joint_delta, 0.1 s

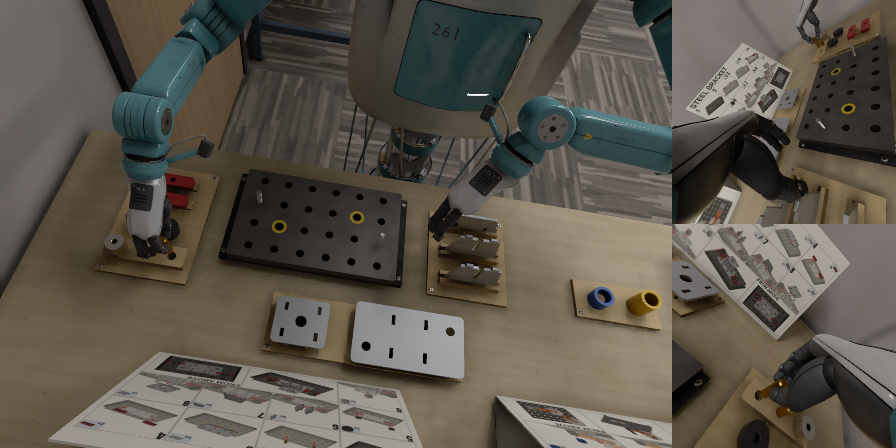R joints 4 44 8 97 44 -64 0, 451 -463 88, 0 0 -100, 100 -2 0, 8, tips 15 35 124, 21 58 125, 4 57 124. L joints 66 35 -92 129 31 -70 60, 348 32 140, 0 0 -100, -76 65 0, 57, tips 15 -11 125, 24 -83 125, 6 -83 125. Torso joints 415. Base. Camera 766 -187 800, -49 2 -87, -12 99 10

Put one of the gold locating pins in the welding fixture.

R503504502503504492502492t502512497i500491497m500498499 L500500500500500500500499t500500500i500500500m500500500 B500500500
